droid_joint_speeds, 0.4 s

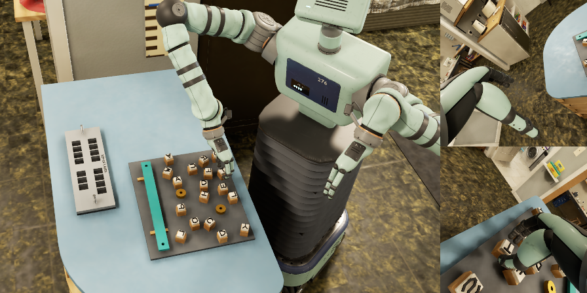R joints 120 60 -126 125 -129 14 -139, 425 -84 42, 0 0 -100, 36 93 0, 32, tips 13 18 104, 17 62 105, 4 62 105. L joints 90 89 -37 115 125 -113 87, 484 284 336, 0 0 -100, -100 0 0, 81, tips 13 10 103, 18 -89 104, 3 -90 105. Torso joints 179. Base. Camera 1359 541 1308, -57 -39 -72, -63 77 8

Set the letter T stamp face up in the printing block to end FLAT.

[-0.12, 0.00, 0.08, -0.01, -0.11, 0.06, 0.02, 0.60, 0.000, 0.000, 0.000, 0.000, 0.000, 0.000, 0.000, 0.000, 0.000, 0.00, 0.00, 0.00, 0.00, 0.00, 0.00, 0.00, 0.00, 0.000, 0.000, 0.000, 0.000, 0.000, 0.000, 0.000, 0.000, 0.000, 0.000, 0.000, 0.000, 0.000]
